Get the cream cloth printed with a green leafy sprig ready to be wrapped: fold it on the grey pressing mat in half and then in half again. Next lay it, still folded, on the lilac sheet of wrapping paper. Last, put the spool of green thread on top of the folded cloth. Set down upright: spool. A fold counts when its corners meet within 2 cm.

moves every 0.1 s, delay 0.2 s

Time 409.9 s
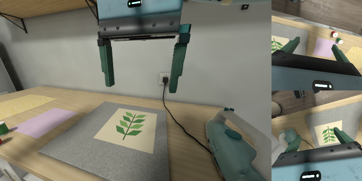C520 R501514292499600500404499528110e558496254 L398523304501600501404501528110e377489232

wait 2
L498501499
L496502498500500499500
L494502497
L492503496501500498500
L489506495501500497500
L487507494501500497500
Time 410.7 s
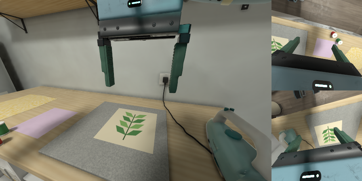C520 R501514292499600500404499528110e557496254 L395524303503600501404502528110e375491231

L487508494501500497500
L487510493501501496500e483519494
L487513493500502495500e481524495
L487515494500502495500e482525496
L488517495501502495500e483526496
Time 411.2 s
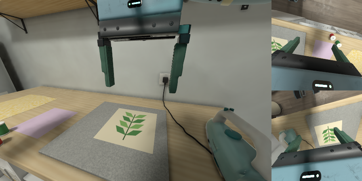C520 R501514292499600500404499528110e558496254 L387530299511599503405510529110e366501227

L491518495501504495500e483528497
L494519497501505495500e483531500
L496520499502506495500e484532503
L500521501502507495500e486533506
L504521503502508496500e488533510
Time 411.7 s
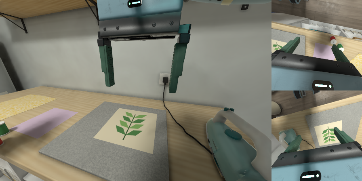C520 R501514292499600500404499528110e558496254 L383539297520598504409517537110e357517226

L507520506502510497500e490533515
L511518508503511497500e492533518
L515516509503511498500e495530521
L518513511504512499500e498526525
L522510512505514500500e500524527
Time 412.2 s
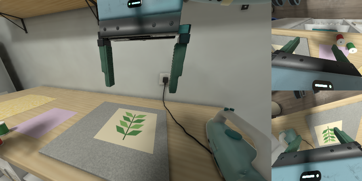C520 R501514292499600500404499528110e558496254 L388549300527596505418521554110e352535234

L525507513505514501500e503520531
L526503513506514502500e505516531
L529501514506515502500e507512533
L535500515505519501500e511508537
Re501499499 L541500517503522499500e516503542
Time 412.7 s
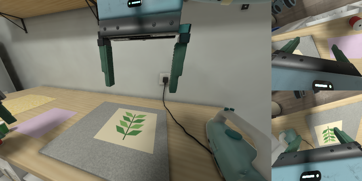C520 R501514292499600500404499528110e557496254 L403553308527596507438511578110e354545250

L544499517501524499500e519499543
Re501498499 L546496515501525500500e522492542
Re501499498 L545495511501524502500e523487537
L540493508502522503500e524484531
Re499503502 L537492506503520504500e524480527
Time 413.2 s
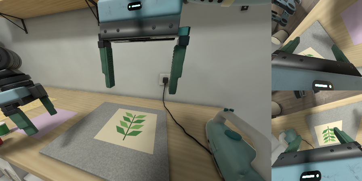C520 R501515292499600500404499528110e558495254 L425552316527596498474509596110e365543273

L534491504503518505500e524477523
L531491502503516506500e524477520
L527491501503514507500e523476516
L524491500503513507500e521476512
L520492500503511506500e520477509
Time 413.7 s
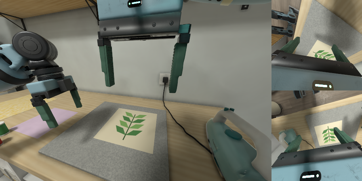C520 R501514292499600500404499528110e557496254 L443547318516599495507504600110e378531285

L517493500503509506500e517480506
L514493500502508506500e515482504
L511494499502507505500e512484502
L508495499502505504500e510487501
L506496500502504503500e507490500
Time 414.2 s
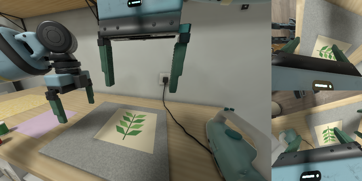C520 R501514292499600500404499528110e557496254 L452543317504600498524501597110e387520288

L504498500501503502500e505493500
L503499500
hold
L500500500
hold
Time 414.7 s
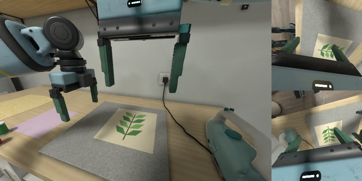C520 R501514292499600500404499528110e557496254 L454542317500600500528500596110e389517288

hold
R503512504500514500484 L501506501500500500482
R506524508500529500468 L503513502500500500463
R508530510500535500500 L505516504
R508532510500536500472 L504517503500500500463
R507538509500536500500e516507503 L504518502
R507545510500536500485e516508504 L504519503500500500474
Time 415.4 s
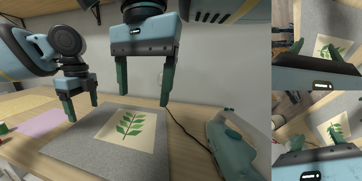C520 R504525295500600500424500565071e564499256 L455547318500600500528500596070e389519290

R508549510500536500500e517516509 L504520503
R508549510500535500486e516522512 L504521503
R507548510500535500500e514522510 L505525504
R508544511500535501500e513524511 L505527504
R509535512500533501500e509521510 L504517502
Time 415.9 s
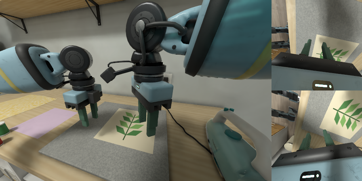C520 R508553301500600500487500599036e572508261 L458560320500600500528500596036e389524292

R509524512500528500500
R506512507501517500500 L500500499
R502504503501506500500
hold
hold
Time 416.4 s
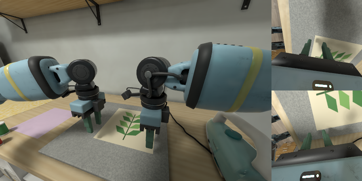C520 R511564306500600500528500596036e576514264 L459564321500600500528500596036e389525292

R501511503500499500491 L501511502500500500490
R502521506500499500484 L502521504500499500483
R503525507 L502525505
R502522506 L502522504e500506502
R501518502 L501516502e501502501
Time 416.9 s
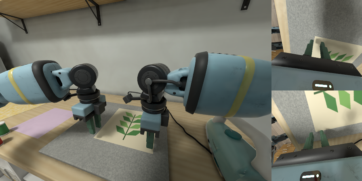C520 R512570308500600500527500596020e576518265 L459570322500600500527500596019e389529293

R500512500 L500511501
R500506500 L500506500
hold
hold
R500501501
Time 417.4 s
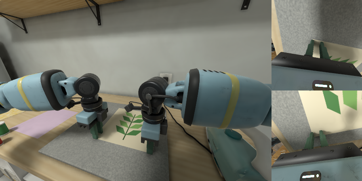C520 R513577309500600500527500596020e577521266 L460576323500600500527500596019e389529294

R500502501 L500503500
hold
hold
L500502500
R500503500
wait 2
R500502501
R501503501 L500503500
R501503502500500500493 L500503500500500500494
R501503503 L501503502
R501503504500500500495 L501502503500500500495
R501503504 L501503504
R501503504500500500497 L501503504500500500497
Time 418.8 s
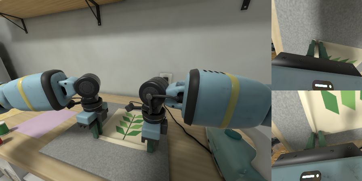C520 R513577309500600500527500596009e577521267 L460576324500600500527499596009e389530294

R502503504 L501503504
R501503504500500500495 L501502504500500501495
R501503504 L501503504
R501503503 L500503503
hold
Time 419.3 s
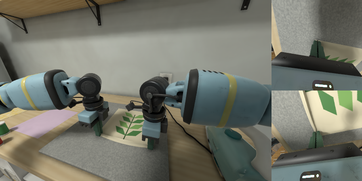C520 R513577311499600500527500596001e576521267 L461576325500600500527500596001e390529295

R501503502
L500503502
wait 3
R500498491 L498498492
R499494480 L496495481
R497494469 L495494469
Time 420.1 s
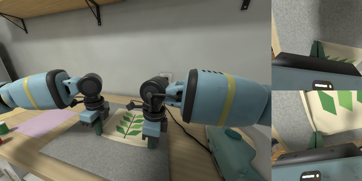C520 R513577311499600500527500596001e577521266 L461576325500600500527500596001e390529294

R495497462499500499500 L496495461
R495499459 L496498459499500500500
R495499461 L495500461
R496499467e507504499 L496499467
R497498476 L498498476
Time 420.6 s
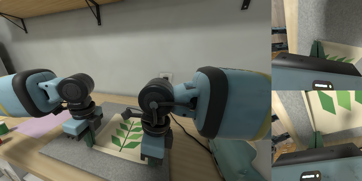C520 R511575292500600500527500596001e582517262 L458574306500600501527499596001e383529289

R500492493 L501491493
R503483509499500501500 L503483509498500500500
R505476520497500501500 L506477520497500501500
R507474527495500501500 L508474527496500501500
R508476532494500501500 L509476532495500502500
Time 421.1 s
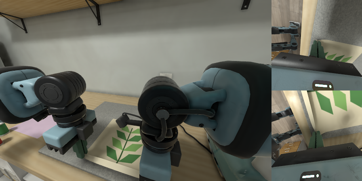C520 R511570287499600499527501596001e583517262 L459568301500600499527501596001e385527290

R509481535494500502500 L510481536494500502500
R510489538494500502500e484501506 L511489539493500502500
R511497540494500502500e480503508 L511497540494499502500e529494513
R511505540494500502500e477510510 L511506540495499502500e530497514
R511513539495500501500 L510513539496500502500e530504514
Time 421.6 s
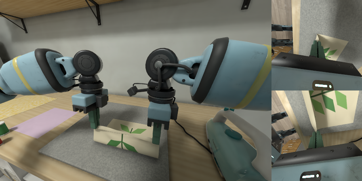C520 R517560308496599486527515595001e575518265 L464558322496599485526515595001e399523297

R509519536497500501500 L509520536497500501500e526509513
R508522531 L508523531498500501500e522510510
R506521523 L506521523
R505517516 L505517516
R502509509 L502510509
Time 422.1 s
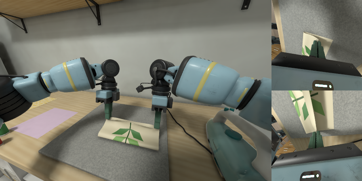C520 R521568324494598480526521594001e563527271 L469567339494598479526522594001e413527304

hold
hold
hold
hold
hold
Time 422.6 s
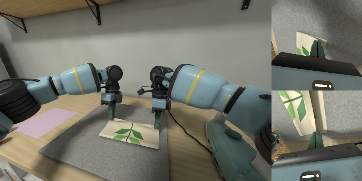C520 R522571328494598481526520594001e562528271 L470570342494598480526521594001e414528304

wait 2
R501505504 L501504503
R502509508 L502509506
R502509509 L502509507
R502506507500500500512 L501506505500500500512
L501502502
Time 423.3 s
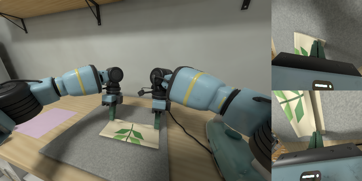C520 R523574330494598480526521594001e559530272 L470573344494598480526521594001e416530305

R500498500500500499507 L501498500501500500509
R500492497504500499500 L500492497504500499500
R499487494507500498500 L498487494507500498500
R499490495506500498500 L498490495506500498500
L499496498
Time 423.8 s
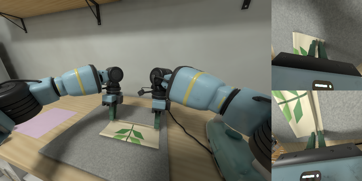C520 R523571330496599487527514595010e562528271 L470570343496599486526514595010e413529304

hold
hold
hold
hold
R500500500
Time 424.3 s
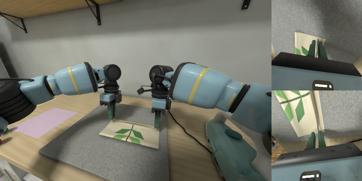C520 R523571329497599488527513596010e563526271 L470569343497599487526513596010e411528304

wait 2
R499504494505500499496 L499504494505500499496
R497508487511500497500 L497509488511500497500e473500491
R497510485511500497500 L497510486511500496500e473499490
R498512492506500499500 L498512492506501498500e485503495
R500513499 L499513499
